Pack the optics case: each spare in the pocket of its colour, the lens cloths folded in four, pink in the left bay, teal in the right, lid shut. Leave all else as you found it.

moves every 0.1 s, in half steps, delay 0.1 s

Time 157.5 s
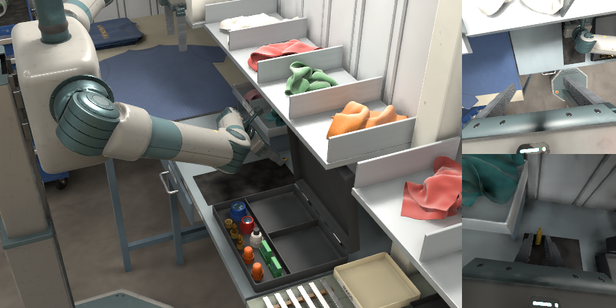C535 R537792655563574522533500406030e492714559 L453694686500600500535500406128e386663721

hold
hold
R498498498502500500495
hold
R498498498500500500495
R498498498500500500500
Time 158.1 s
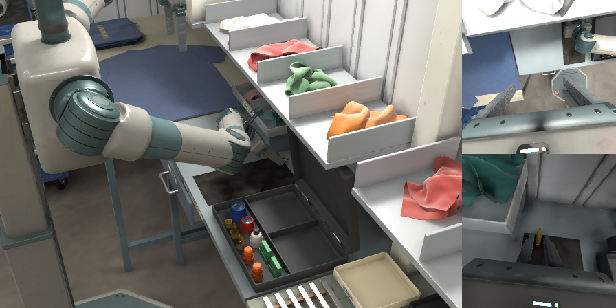C535 R537793655563574522533501406020e492714559 L453694686500600500535500406128e386663721

R498498498500500500495
hold
R500496498500500500495
hold
hold
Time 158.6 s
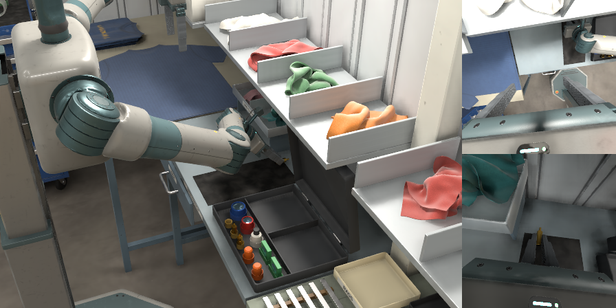C535 R537793655563574522533500406013e492714559 L453694686500600500535500406128e386663721

R498496498
R498498498500500500496
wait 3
R493492495
R487488492
R471480482
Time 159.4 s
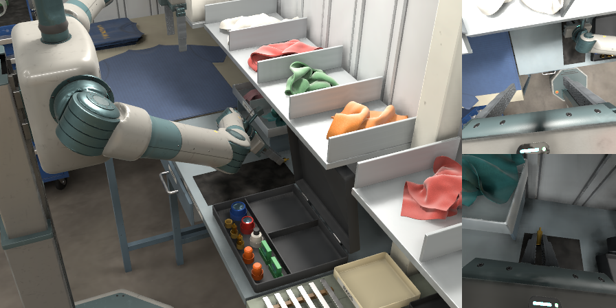C535 R537792654563574522533500406013e493714559 L453694686500600500535500406128e386663721

R456474476e518500477
R435472466e520506469
R423474455e519510463
R408480445e511520459
R400488437e506526456
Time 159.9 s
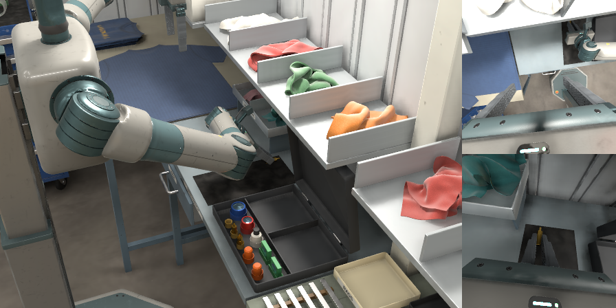C535 R525788648563574523533500406013e497716552 L453694686500600500535500406128e386663721

R393494432500500500500e499530459
R389498429e495534460
R385500428e490536466
R385502426500500500500e485538469
R385502426e481538472
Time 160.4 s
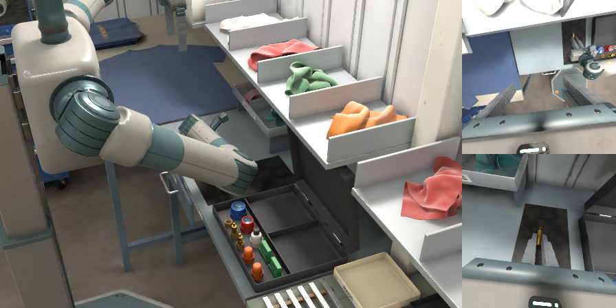C535 R504788636563574523534501406013e496722544 L453694686500600500535500406128e386663721

R385502426e476540475
R385502426e471540479
R385504428500500500500e467542482
R394506434e464540485
R407512442e464538487
